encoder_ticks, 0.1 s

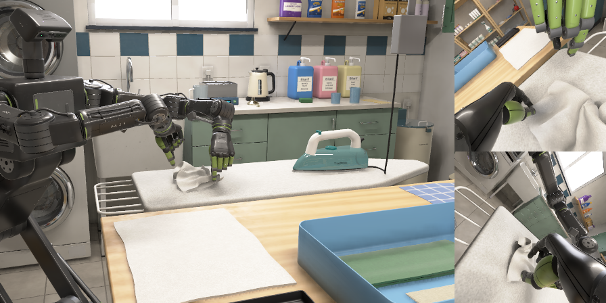R joints 86 16 -79 74 121 -66 -76, 494 81 107, 17 29 -94, -53 83 16, 17, tips 15 24 125, 15 69 125, 7 44 74, -10 40 66, -21 39 59. L joints 77 41 -72 72 101 -68 -31, 579 192 36, -10 -4 -99, -54 84 2, 0, tips 15 -50 124, 15 -65 125, 7 -46 64, -10 -42 56, -22 -42 51. Torso joints 379. Camera 1248 -1046 462, -44 87 -24, 89 45 1
3027,2230,1150,2887,3422,1298,1184,17,15,24,125,15,69,125,7,44,74,-10,40,66,-21,39,59,2925,2518,1231,2865,3192,1279,1698,0,15,-50,124,15,-65,125,7,-46,64,-10,-42,56,-22,-42,51,379

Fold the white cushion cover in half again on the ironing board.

3028,2230,1151,2887,3423,1298,1185,16,15,25,124,15,69,125,7,44,74,-10,40,66,-21,40,59,2959,2525,1219,2868,3210,1262,1708,0,17,-62,118,17,-49,120,7,-45,63,-11,-42,56,-21,-41,52,378
